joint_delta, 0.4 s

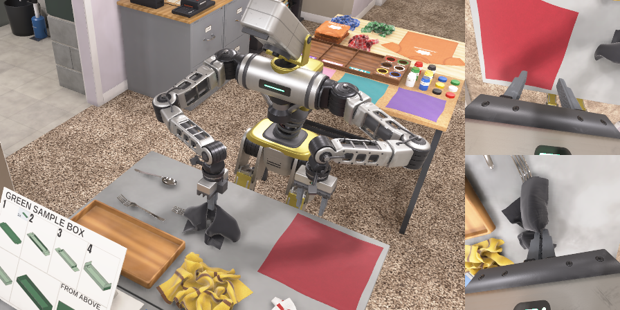R joints 77 16 -86 85 -103 90 -20, 455 -23 905, 0 0 -100, -100 1 0, 3. L joints 80 65 -74 116 90 -98 50, 391 277 1001, 0 -1 -100, 0 -100 1, 60. Torso joints 432. Base. Camera 1433 566 1952, -71 -38 -59, -50 86 5

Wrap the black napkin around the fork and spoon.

R481522489511485480493497 B500500500
